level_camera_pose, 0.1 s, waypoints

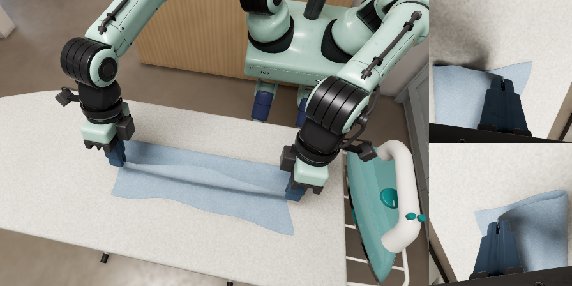R -204 525 255, -6 96 -27, 20 28 94, 2. L 161 523 181, -5 97 -24, -20 -24 -95, 2. Camera 1467, 0 87 49, 100 -1 0
R449631314494596473520528594002 L540631295495597476480476405002

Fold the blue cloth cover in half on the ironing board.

R447640307492593464519537591000 L539639288494595469480469407000
